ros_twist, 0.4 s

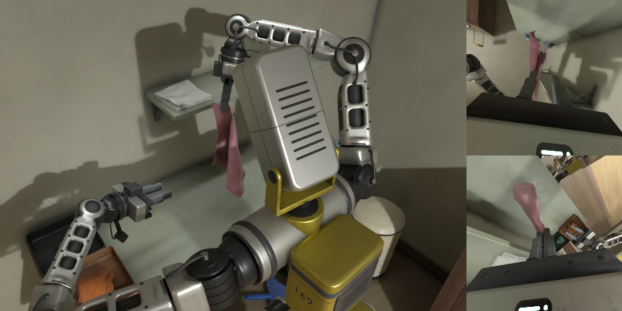R 409 -103 402, -7 30 -95, -78 58 24, 2. L 396 125 229, 11 -95 -28, 99 11 0, 32. Base. Camera -303 468 917, 61 -52 -60, -65 -76 0

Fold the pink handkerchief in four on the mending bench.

right_twist: {linear: {x: 0.000, y: -0.001, z: 0.000}, angular: {x: 0.00, y: 0.00, z: 0.00}}
right_gripper: {position: 0.000}
left_twist: {linear: {x: 0.014, y: -0.155, z: 0.003}, angular: {x: 0.09, y: 0.02, z: 0.08}}
left_gripper: {position: 0.026}
cmd_vel: {linear: {x: 0.000, y: 0.000}, angular: {z: 0.000}}
